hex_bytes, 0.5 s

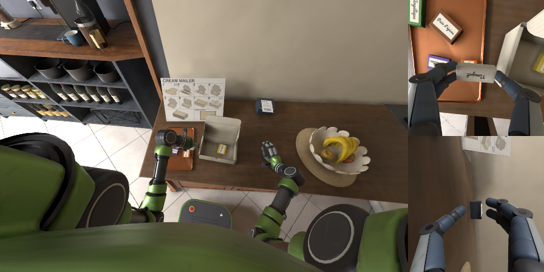R 367 749 376, -25 12 96, -3 -99 12, 36, tips 0 -27 145, 12 26 147, -12 26 147. L -94 742 367, 1 96 28, 100 0 -5, 64, tips 0 41 145, 12 -40 146, -12 -40 147. Base. Camera 839, 0 86 51, 100 0 0

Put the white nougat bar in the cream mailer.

8008017FB800800800B7280080080080080080080080080074DDC37B57AB7D08FC9B6800800800800800800800800800800800800
